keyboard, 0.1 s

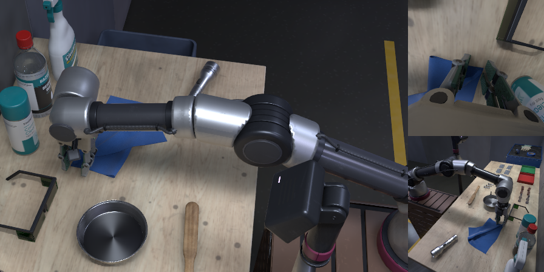R -226 1184 853, -9 100 2, -96 -9 27, 34. Camera 1214, 4 78 62, 100 -6 0

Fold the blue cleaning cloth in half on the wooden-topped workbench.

> d4 r10 w3 e1
